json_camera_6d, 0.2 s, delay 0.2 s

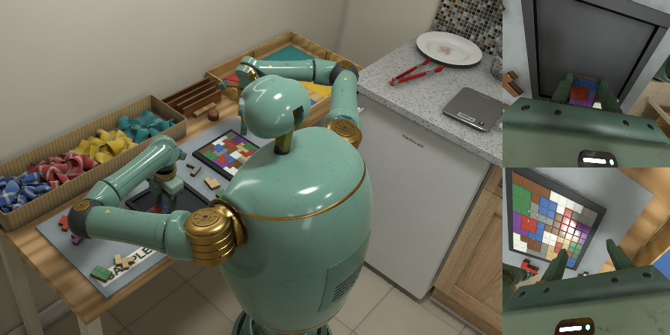R -21 -144 1844, -8 74 67, 9 -66 75, 72. L -252 109 1618, -8 74 67, 74 50 -46, 47. Base. Camera 1215, 9 -74 -67
{"right": {"position": [-0.021, -0.144, 1.844], "rotation": [-0.993, -0.119, 0.008, 0.085, -0.660, 0.747], "gripper": 0.072}, "left": {"position": [-0.252, 0.109, 1.618], "rotation": [0.673, -0.451, 0.586, 0.735, 0.497, -0.462], "gripper": 0.047}, "base": [0.000, 0.000, 0.000]}

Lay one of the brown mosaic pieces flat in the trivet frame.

{"right": {"position": [-0.021, -0.144, 1.844], "rotation": [-0.993, -0.119, 0.008, 0.085, -0.660, 0.747], "gripper": 0.072}, "left": {"position": [-0.252, 0.109, 1.618], "rotation": [0.674, -0.451, 0.586, 0.734, 0.498, -0.461], "gripper": 0.058}, "base": [0.000, 0.000, 0.000]}
